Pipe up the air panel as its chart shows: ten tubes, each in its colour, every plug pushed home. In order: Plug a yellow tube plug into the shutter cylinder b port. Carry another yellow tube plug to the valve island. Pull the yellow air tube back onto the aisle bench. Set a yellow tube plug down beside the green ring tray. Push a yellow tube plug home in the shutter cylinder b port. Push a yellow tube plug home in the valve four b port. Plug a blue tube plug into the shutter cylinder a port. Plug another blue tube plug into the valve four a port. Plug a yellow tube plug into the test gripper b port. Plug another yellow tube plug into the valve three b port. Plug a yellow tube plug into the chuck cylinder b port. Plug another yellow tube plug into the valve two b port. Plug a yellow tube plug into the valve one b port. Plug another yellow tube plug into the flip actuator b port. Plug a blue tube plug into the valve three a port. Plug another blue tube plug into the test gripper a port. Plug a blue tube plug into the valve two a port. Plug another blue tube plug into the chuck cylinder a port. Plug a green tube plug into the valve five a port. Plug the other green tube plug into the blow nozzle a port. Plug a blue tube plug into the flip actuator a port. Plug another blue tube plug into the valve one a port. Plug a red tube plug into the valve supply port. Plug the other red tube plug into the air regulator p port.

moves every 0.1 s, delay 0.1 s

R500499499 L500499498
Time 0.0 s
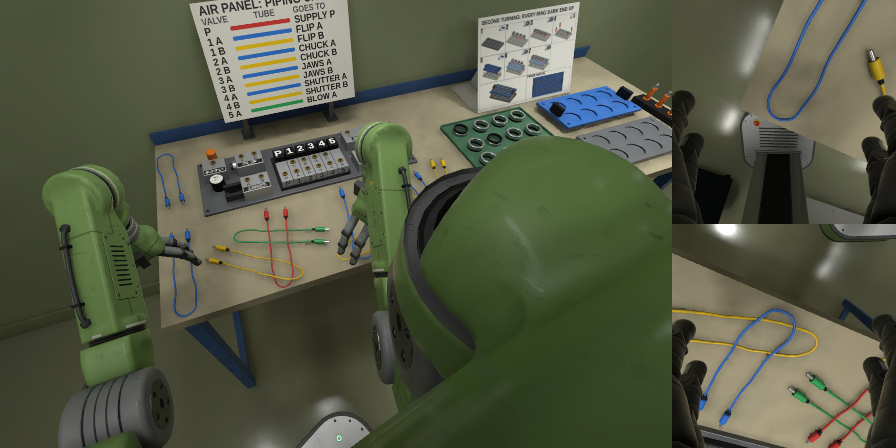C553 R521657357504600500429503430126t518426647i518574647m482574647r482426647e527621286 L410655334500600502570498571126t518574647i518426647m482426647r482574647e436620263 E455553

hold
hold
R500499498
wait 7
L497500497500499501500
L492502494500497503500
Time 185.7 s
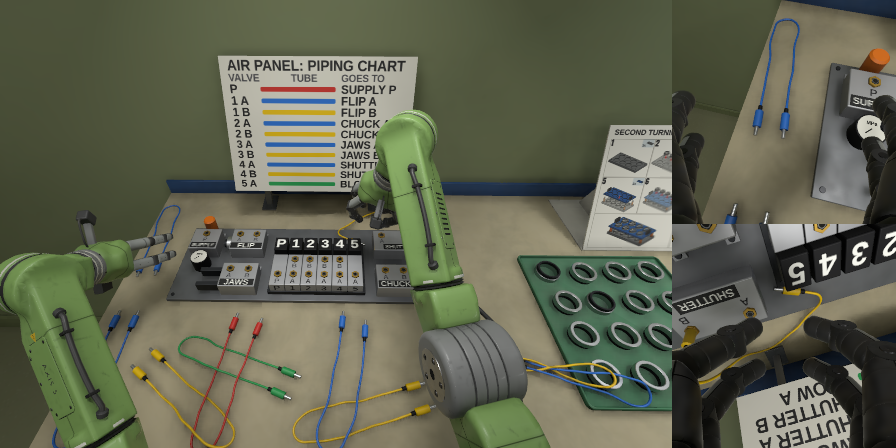C546 R521627378492594534405483525030t519477646i518523647m482523647r482477647e542604288 L399631359487563576598498519126t518574647i518426647m482426647r482574647e445626253 E500546

R505497498503516506500
R505495499503516507500
R506498498503517507500
R506497499503516507500
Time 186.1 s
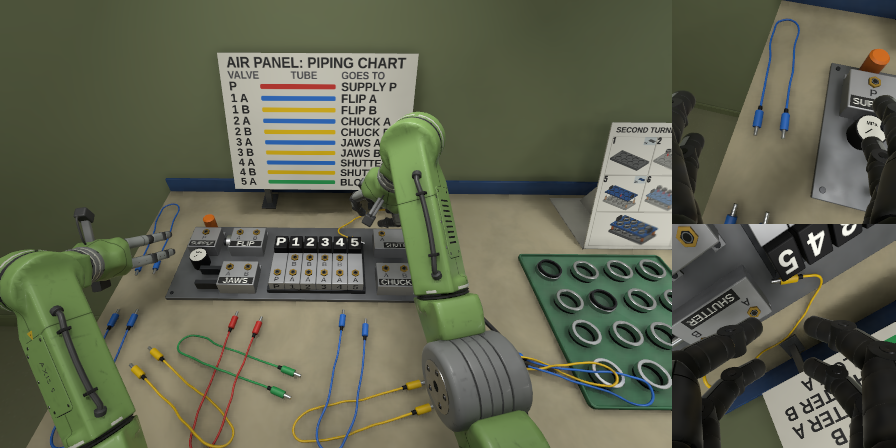C546 R523625378492591540416473546030t519477646i518523647m482523647r482477647e542605285 L399629359487563576598498519126t518574647i518426647m482426647r482574647e445626253 E500546

R506497499503516507500
R507497499503516508500e502506496 Le500499501
R507498499502516508500
R507498499502516508500
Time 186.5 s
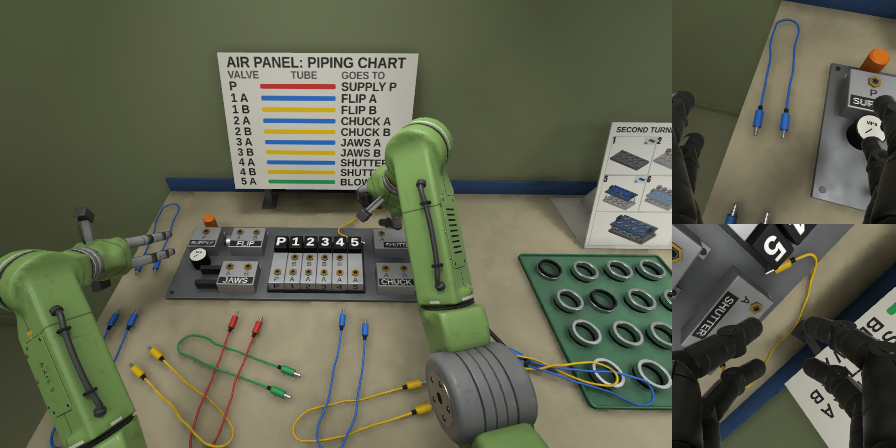C546 R525623378493589545434461565030t519477646i518523647m482523647r482477647e543608282 L399629360487563576598498519126t518574647i518426647m482426647r482574647e445625253 E500546

R506496499502516508500
R506497499502516508500
R507497499502516508500
R508498499502516508500
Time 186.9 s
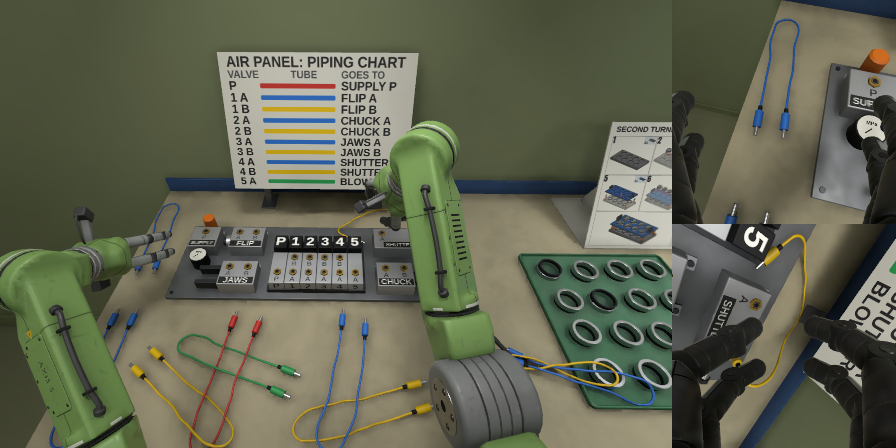C546 R527622379493587549453454575030t519477646i518523647m482523647r482477647e544608281 L399629360487563576598498519126t518574647i518426647m482426647r482574647e445625253 E500546

R507497499502516509500
R507497499502515509500
R507498499502515509500
R508498499502515509500
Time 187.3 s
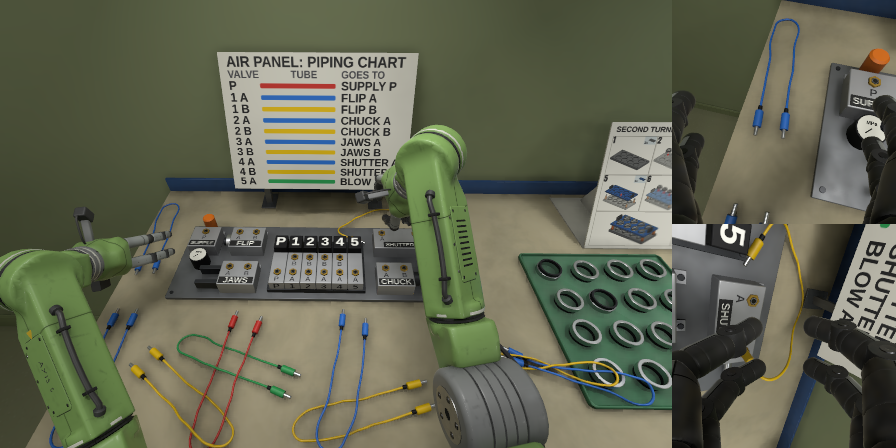C546 R530621379494585553478447582030t519477646i518523647m482523647r482477647e545609279 L399629360487563576598498519126t518574647i518426647m482426647r482574647e445625253 E500546

R508498499502515510500
R508497499502515510500
R507498499502515510500
R507498499502515510500
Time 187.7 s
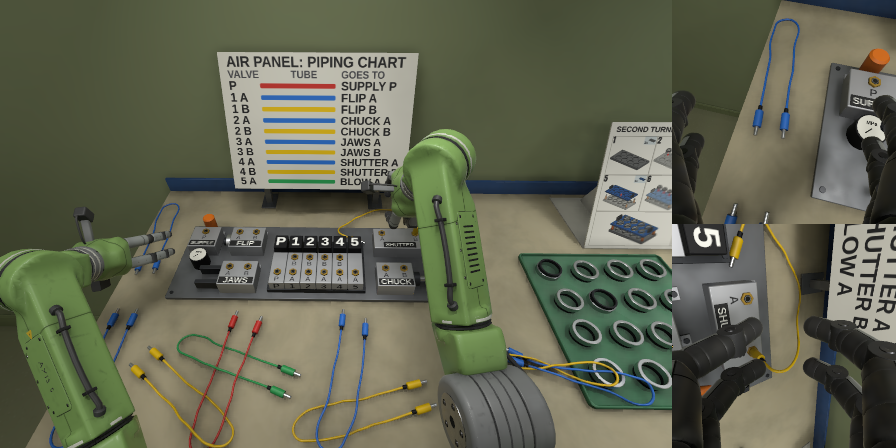C546 R534620379494582556504444583030t519477646i518523647m482523647r482477647e546609277 L399629360487563576598498519126t518574647i518426647m482426647r482574647e445625253 E500546

R507498499502515510500
R507498500502515510500
R507498500502515510500
R507499499502515510500
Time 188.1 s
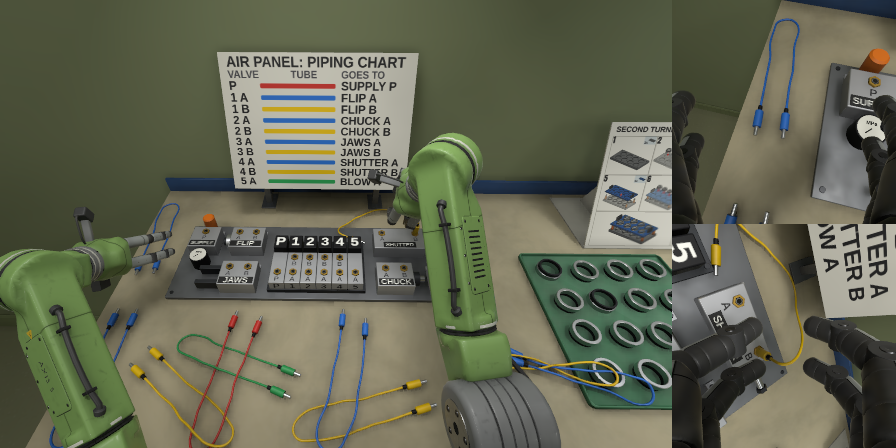C546 R536619380495580560530444577030t519477646i518523647m482523647r482477647e547609275 L399629360487563576598498519126t518574647i518426647m482426647r482574647e445625253 E500546

R508499499503514510500
R508498499503514511500
R507498499502514511500
R507498499502514511500
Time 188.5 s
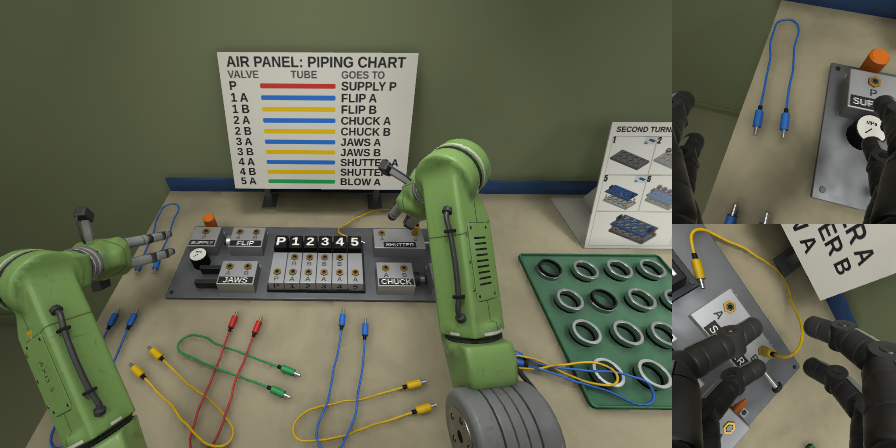C546 R540619380496577564556449565030t519477646i518523647m482523647r482477647e548610273 L399629360487563576598498519126t518574647i518426647m482426647r482574647e445625253 E500546

R507500499503514511500
R508500499503514512500
R507499499502513512500
R507499499502513512500
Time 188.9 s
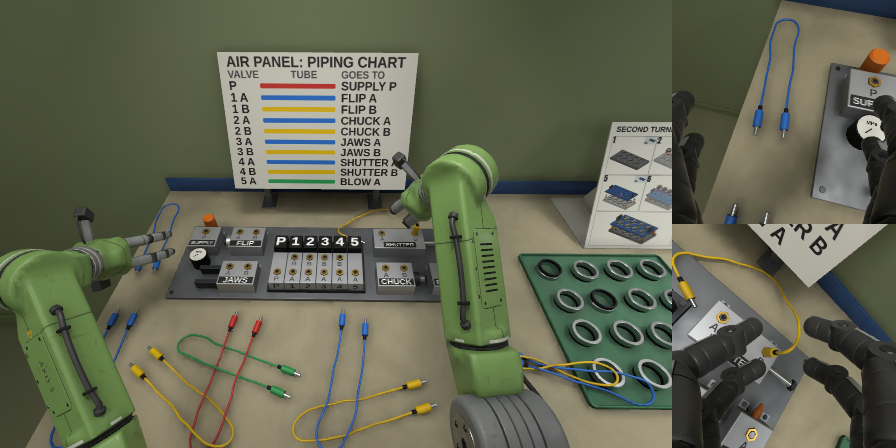C546 R543619380496574567574457552030t519477646i518523647m482523647r482477647e549611271 L399629360487563576598498519126t518574647i518426647m482426647r482574647e445625253 E500546

R506499499503513512500
R507500499503513512500
R507501499503513512500
R506502499503513512500
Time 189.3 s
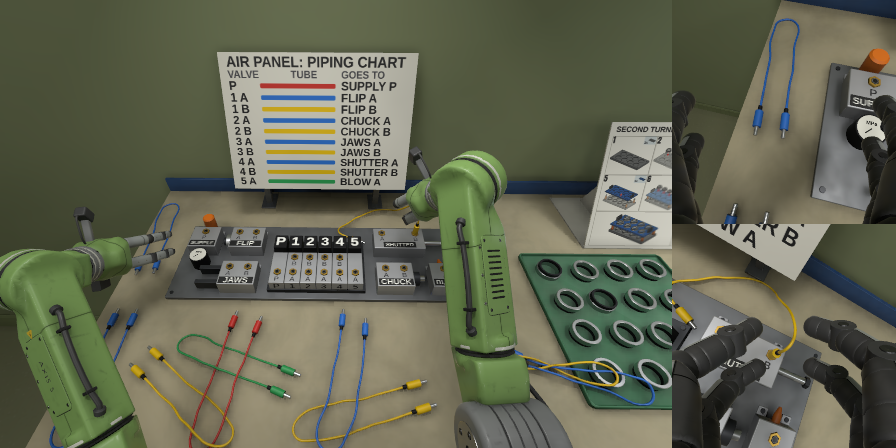C546 R546619381496571570589470535030t519477646i518523647m482523647r482477647e549611269 L399629360487563576598498519126t518574647i518426647m482426647r482574647e445625253 E500546

R506504499503513513500
R506505499502512513500
R506506499502512513500
R505505499502511512500
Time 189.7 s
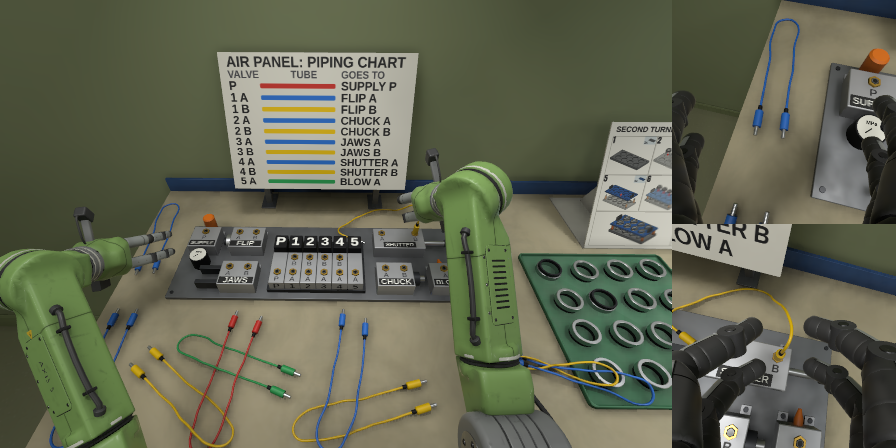C546 R548620381496568573598487517030t519477646i518523647m482523647r482477647e550613266 L399629360487563576598498519126t518574647i518426647m482426647r482574647e445625253 E500546

R505506499502510510500
R504504499502508508500
R503502499502506506500
R502501499501503503500
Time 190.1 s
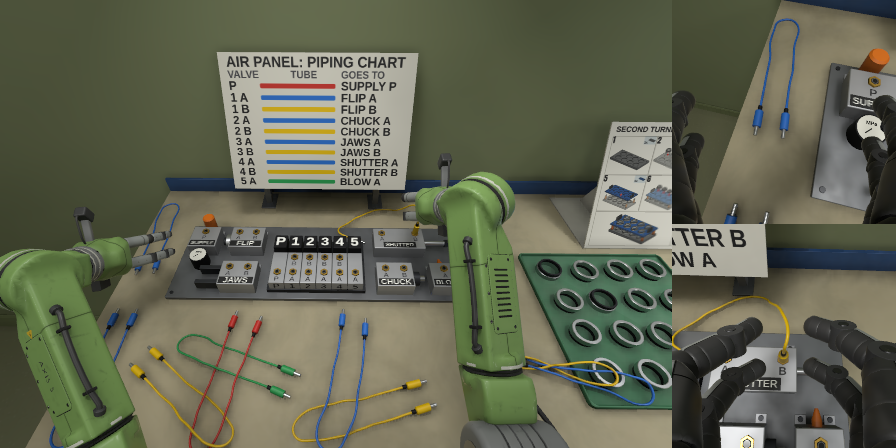C546 R550622381497565576600500504030t519477646i518523647m482523647r482477647e551614264 L399629360487563576598498519126t518574647i518426647m482426647r482574647e445625253 E500546

R501500499
hold
R500499499500500500500
Re500495500 Le501495498
R501501502499500500500
R501503506497500500500e500497512
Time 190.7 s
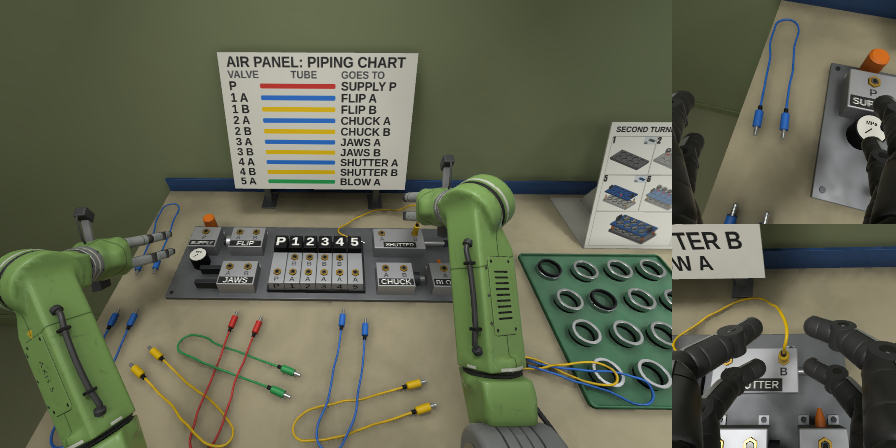C546 R550623381497565576600502502030t519477646i518523647m482523647r482477647e551615264 L399630360487563576598498519126t518574647i518426647m482426647r482574647e445625253 E500546

R501506511495500500500e500501521 Le500501501
R501506515495500500500
R501507516495500500500
R501509514494500500500
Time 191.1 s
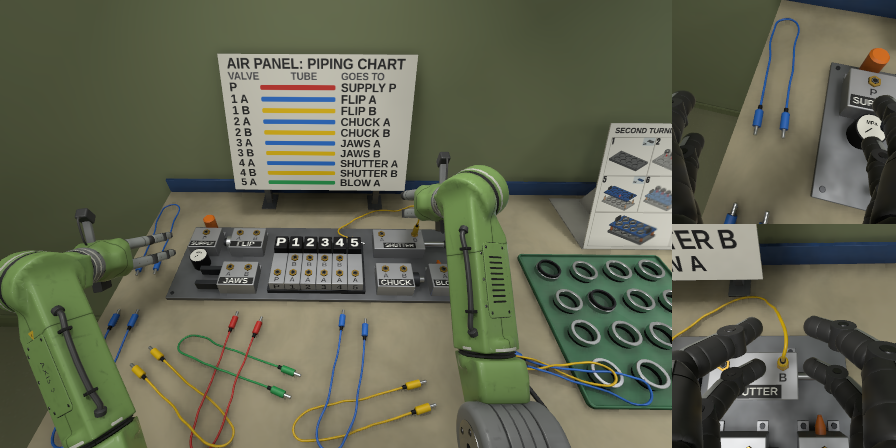C546 R550626385497569572600502502030t519477646i518523647m482523647r482477647e551614271 L399630360487563576598498519126t518574647i518426647m482426647r482574647e445625253 E500546

R501509512495500500500
R501510511495500500500
R501511511495500500500
R500511511495500500500
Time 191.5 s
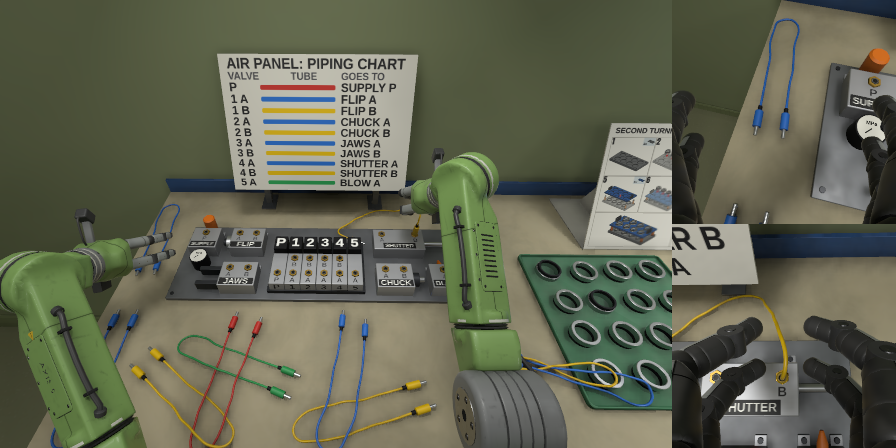C546 R551630391497575566600502502030t519477646i518523647m482523647r482477647e551611278 L399630359487563576598498519126t518574647i518426647m482426647r482574647e445625253 E500546

R500512510496500500500
R500513508497500500500
R500511506497500500500
R500507503
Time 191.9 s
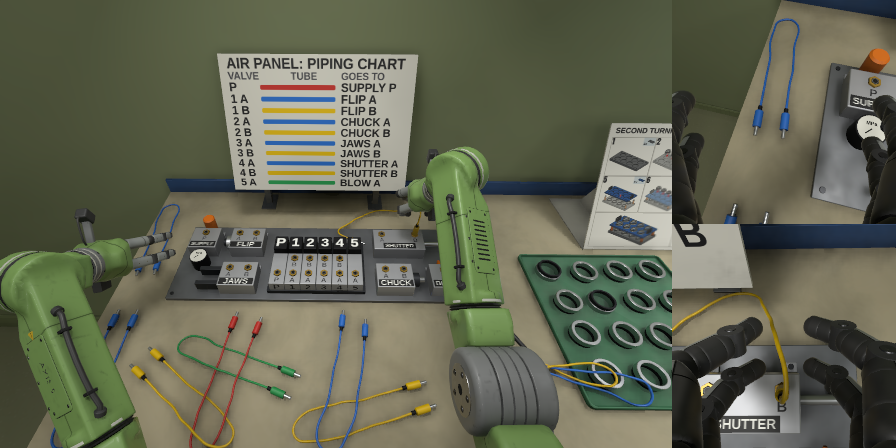C546 R551636395497579561600502501030t519477646i518523647m482523647r482477647e551609284 L399630359487563576598498519126t518574647i518426647m482426647r482574647e445625253 E500546

R500502501
hold
R501499499500500500500
hold
Rt500502500i500497500m500497500r500503500
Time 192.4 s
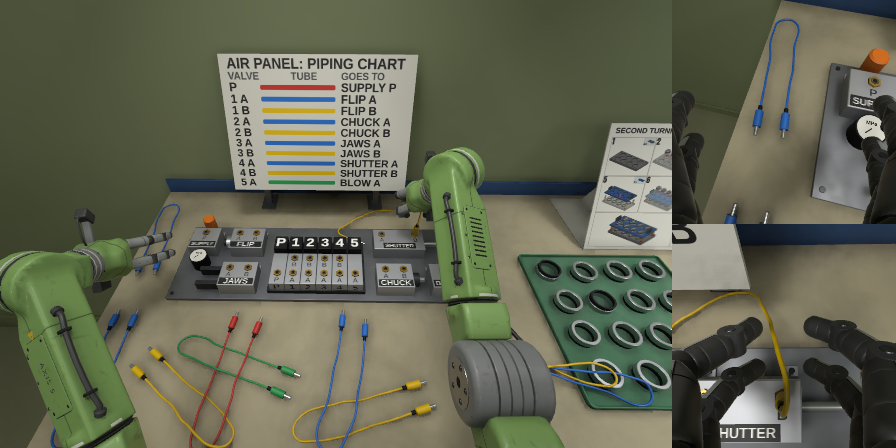C546 R551638397497580559600502501030t519477646i518523647m482523647r482477647e551609286 L399630359487563576598498519126t518574647i518426647m482426647r482574647e445625253 E500546

Rt500505500i500495500m500495500r500505500
Ri500495500m500495500r500505500
Rt500505500i500495500m500495500r500505500
Rt500505500i500495500m500495500r500505500
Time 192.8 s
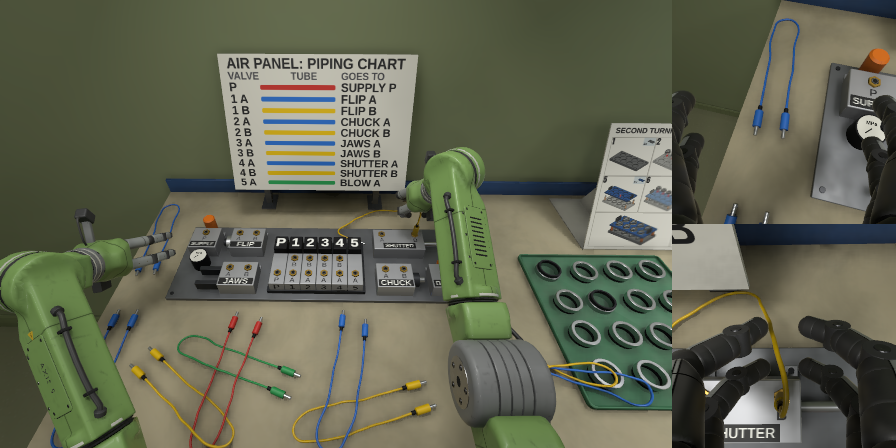C546 R551638397497581559600502501021t519482646i518518647m482519647r482481647e551609286 L399630359487563576598498519126t518574647i518426647m482426647r482574647e445625253 E500546

Rt500505500i500495500m500495500r500505500
R500500499t500505500i500495500m500495500r500505500
Rt500505500i500495500m500495500r500505500
Rt500505500i500495500m500495500r500505500
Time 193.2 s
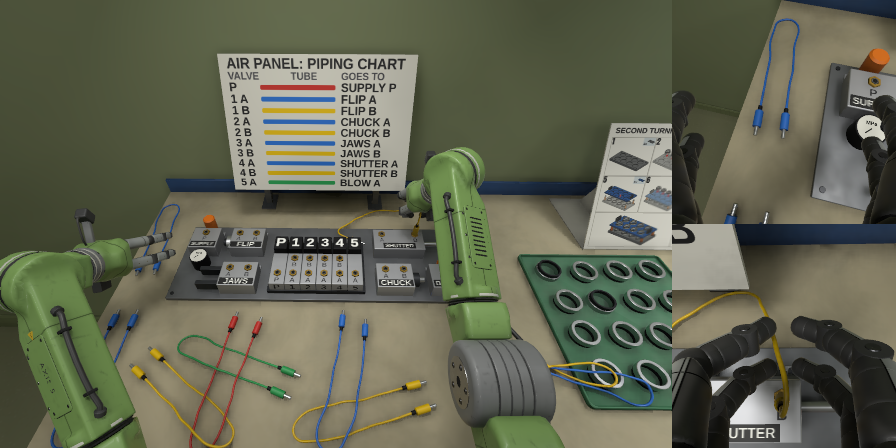C546 R551638397497581559600502501008t519488646i518512647m482513647r482487647e551609286 L399630359487563576598498519126t518574647i518426647m482426647r482574647e445625253 E500546

Rt500505500i500495500m500495500r500505500
Rt500505500i500495500m500495500r500505500
Rt500504500i500495500m500495500r500505500
Rt500503499i500494498m500494498r500506498
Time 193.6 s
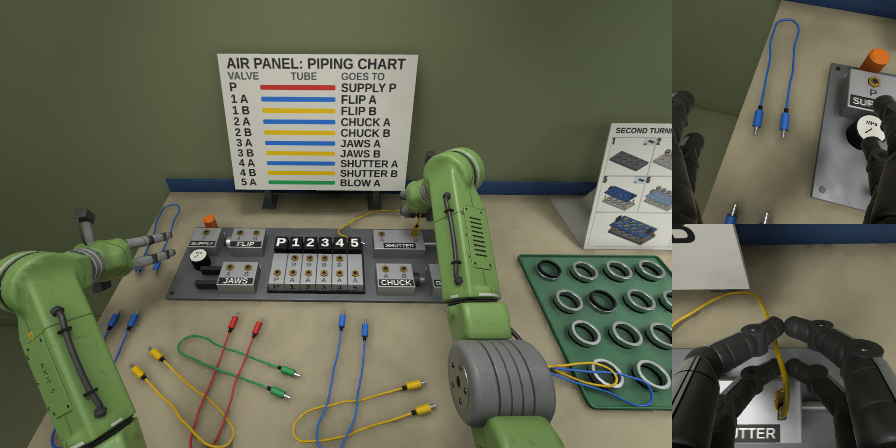C546 R551639397497581559600502501000t519494647i518508647m482507647r482492647e551609286 L399630359487563576598498519126t518574647i518426647m482426647r482574647e445625253 E500546

Rt500504498i500493497m500493497r500507497
Rt500505498i500493497
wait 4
R500499499
hold
hold
R499495499
R499490499501500500500
R498484499503500500500
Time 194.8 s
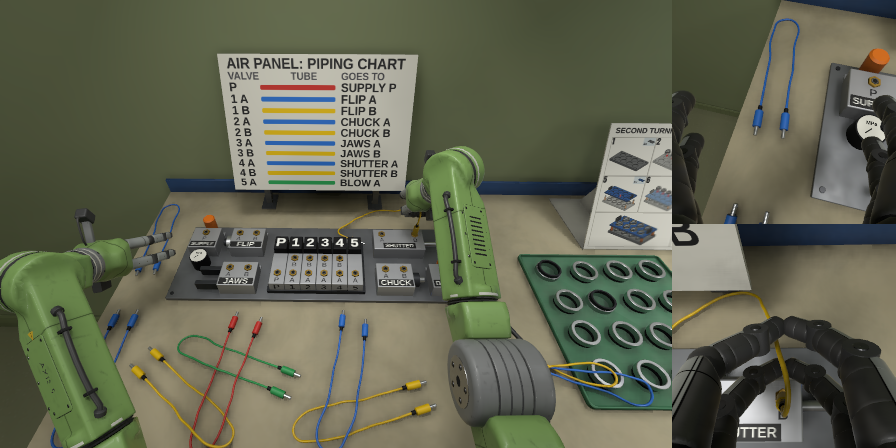C546 R550637397497580559600502501000t519494647i518507647m482506647r482494647e551609286 L399630359487563576598498519126t518574647i518426647m482426647r482574647e445625253 E500546

R497481498503500501500
R496479497504500501500
R496478497504500500500
R495478497504500500500
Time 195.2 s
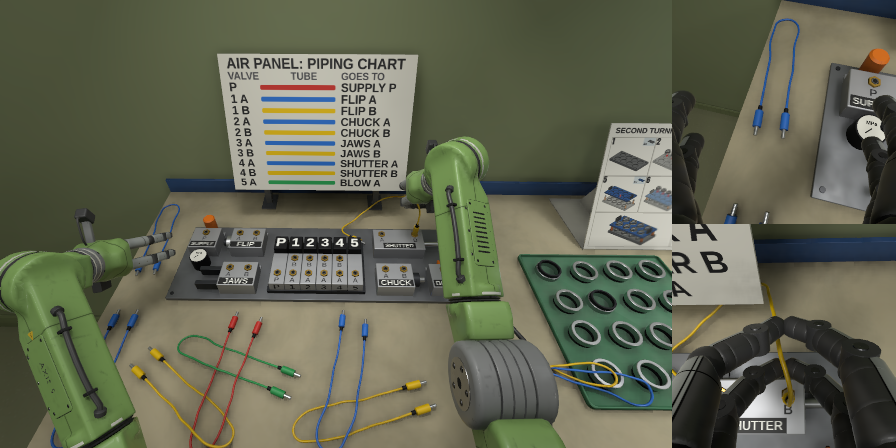C546 R549630396497577563600503502000t519494647i518507647m482506647r482494647e550608285 L399630359487563576598498519126t518574647i518426647m482426647r482574647e445625253 E500546

R494478497504500500500
R493478496505500500500
R493479494505500500500
R492479492506500500500
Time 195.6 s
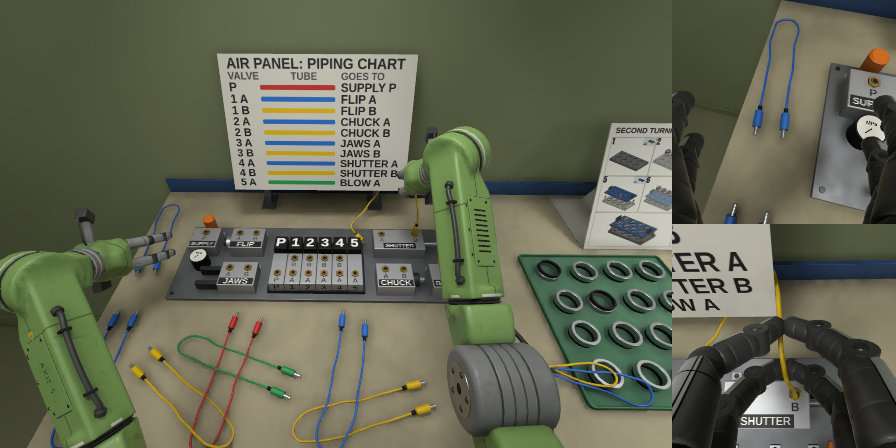C546 R546621395497573568600502502000t519494647i518507647m482506647r482495646e549606283 L399630359487563576598498519126t518574647i518426647m482426647r482574647e445625253 E500546

R491480490506500500500
R490480489505500500500
R491482488505500500500
R491483488505500500500
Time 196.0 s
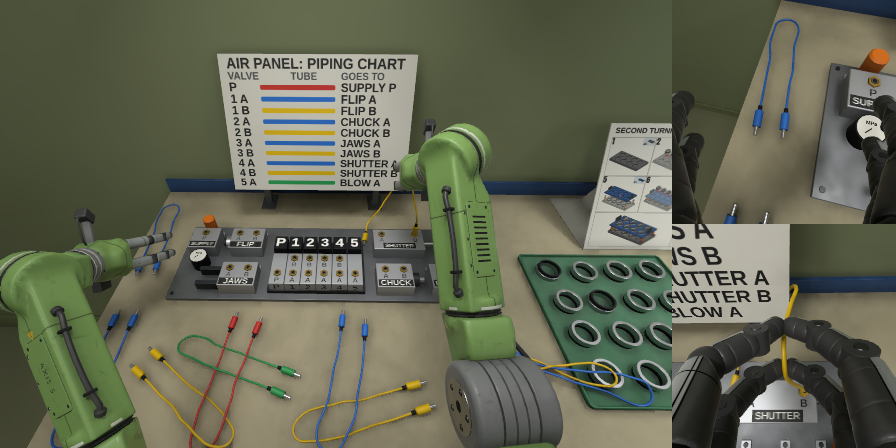C546 R542613392497568574600502502000t519494647i518507647m482506647r482495646e548607279 L399630359487563576598498519126t518574647i518426647m482426647r482574647e445625253 E500546

R490482487506500500500
R491481486505500500500
R490480485505500500500
R490478484505500501500
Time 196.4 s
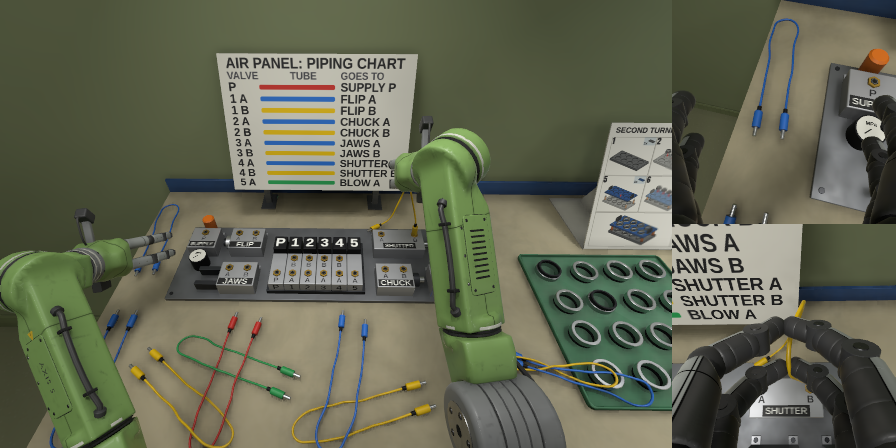C546 R538606386497561579600502502000t519494647i518507647m482510649r482496646e546609272 L399630359487563576598498519126t518574647i518426647m482426647r482574647e445625252 E500546

R491479484505500501500
R491476484506500500500
R491474482506500500500
R493486482503500500500
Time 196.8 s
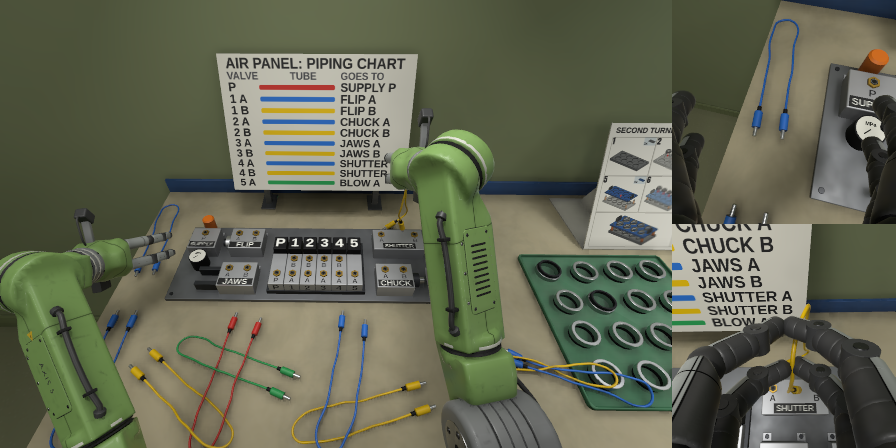C546 R535598381497555583600502502000t519494647i518507647m482512649r482498644e546610270 L399630359487563576598498519126t518574647i518426647m482426647r482574647e445625252 E500546

R494488484503500500500
R495488485503500500500
R496488484503500500500
R496487482504500500500
